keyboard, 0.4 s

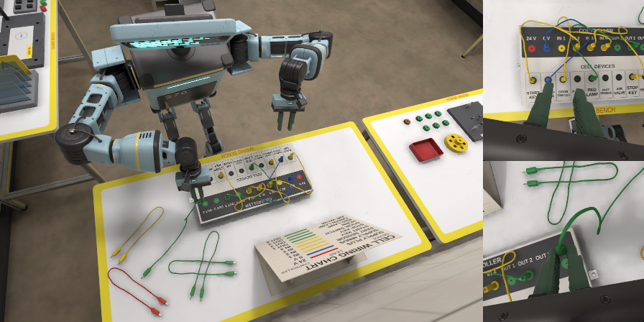R -94 883 303, 15 88 -45, -98 6 -21, 12. L 215 774 556, 3 90 -43, -100 0 -7, 28. Base. Camera 1056, 6 88 46, 100 -7 0

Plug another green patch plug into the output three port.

R> d18 f9 w17 k6 q14 l1 x12
